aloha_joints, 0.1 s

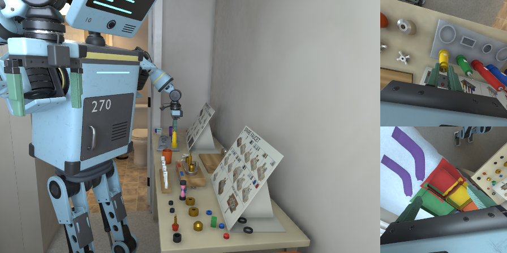R joints 122 77 -84 110 -74 115 -143, 337 -429 1231, 0 0 -100, 0 100 0, 110. L joints 68 135 -107 117 94 -46 13, 13 624 937, 1 1 -100, -59 81 0, 20. Torso joints 514. Base. Camera 809 -761 1317, -44 87 -22, 89 45 4
[1.187, 2.350, -1.871, 2.036, 1.635, -0.798, 0.231, 0.18, 2.128, 1.346, -1.463, 1.921, -1.287, 2.012, -2.498, 1.00, 0.514, 0.000, 0.000, 0.000]

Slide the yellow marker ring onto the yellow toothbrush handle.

[1.163, 2.320, -1.834, 2.013, 1.678, -0.865, 0.224, 0.01, 2.128, 1.346, -1.463, 1.919, -1.288, 2.012, -2.499, 1.00, 0.514, 0.000, 0.000, 0.000]
